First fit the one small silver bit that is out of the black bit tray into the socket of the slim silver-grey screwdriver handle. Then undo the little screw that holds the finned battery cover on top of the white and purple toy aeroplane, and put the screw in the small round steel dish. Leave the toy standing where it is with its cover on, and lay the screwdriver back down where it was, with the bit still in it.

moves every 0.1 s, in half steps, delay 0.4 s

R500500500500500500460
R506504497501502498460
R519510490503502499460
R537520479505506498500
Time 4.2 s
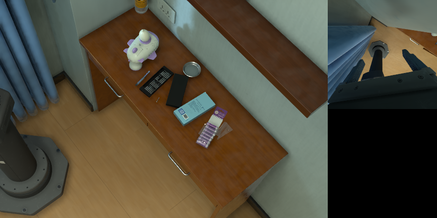C564 R393850545500600500599500489110

R557530468509510496500
R576538458513512493460
R593548449516514493460
R601552446518516492471
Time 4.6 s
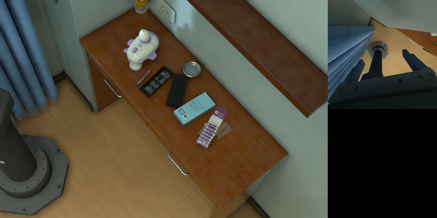C564 R395852543501600502599500487104

R602554444518518492500
R605554442518518492500
R603552443517516491500
R605552444517516491500
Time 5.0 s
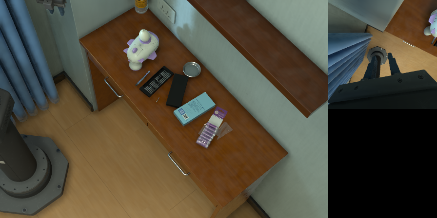C564 R413861534505599512597498478025

R605552444517518491500
R605552442517518491500
R603552443517516491500
R605552442517516491500
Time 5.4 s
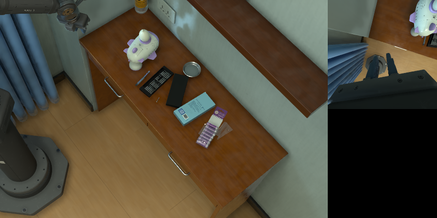C564 R435872522512596524594497466024

R607552443519518490500
R605552444518518492500
R605552444517518491500
R601560451517516491500
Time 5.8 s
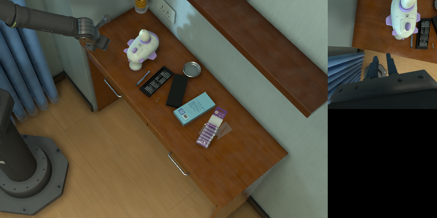C564 R457884510521592533589497454024

R592572462514514492500
R571582483509510496500
R545586505
R524574518
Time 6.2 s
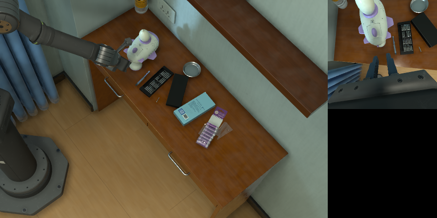C564 R480895498531585542582499442024

R512552516501500498500
R506528510
hold
hold
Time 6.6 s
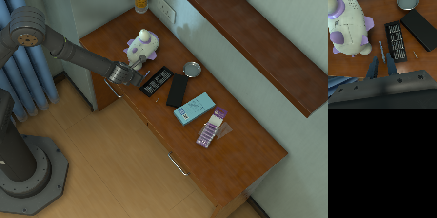C564 R493912495535582545578501438024

R500500500
hold
hold
R502514505
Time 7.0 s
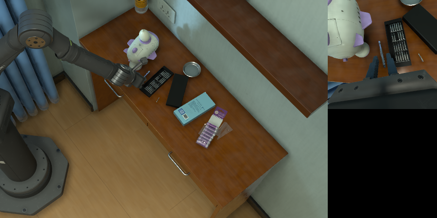C564 R494917497536582545578500438024

R503528511500502500500
R501532510
R502526505
R501522503
R501516503
hold
R500504500
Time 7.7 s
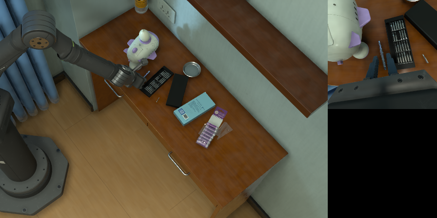C564 R494922499536582545578500437024

hold
hold
R500500500500500500476
hold
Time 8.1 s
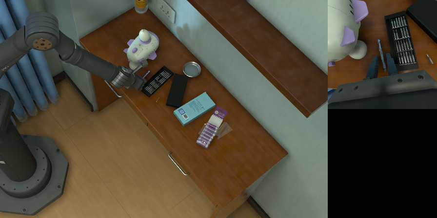C564 R494925499536582545578500437024

R502498501
hold
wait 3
R497488498
R494474490
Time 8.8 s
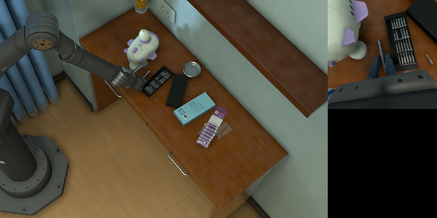C564 R495925499536582545578500437008

R498468467
R503472442
R508484424
R513494415
R516500410
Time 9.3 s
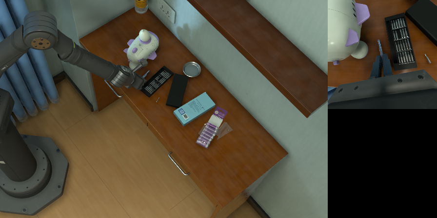C564 R494922498536582545578500437007

R516500410
R516500410
R515504412
R512518433
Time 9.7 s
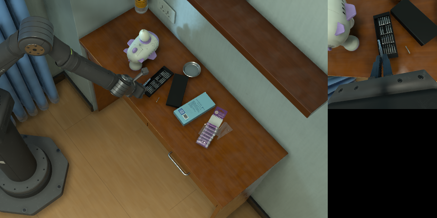C564 R496918483536582545578500437007

R507532458
R503532481
R499524493
R500510500
